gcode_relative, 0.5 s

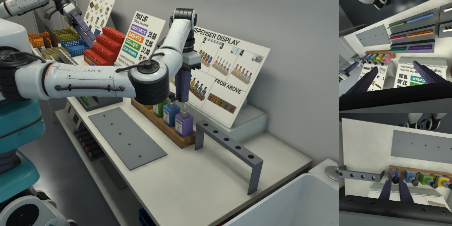R 491 -387 1012, 0 1 -100, 30 95 1, 23. L 540 174 1090, 21 -60 -77, 41 77 -48, 128. Base. Camera -178 -895 1445, 66 55 -51, 64 -77 0

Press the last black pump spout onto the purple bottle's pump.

T1 G91 G1 X10.0 Y-2.6 Z-9.7 A0.0 B0.0 C0.0 S0.1
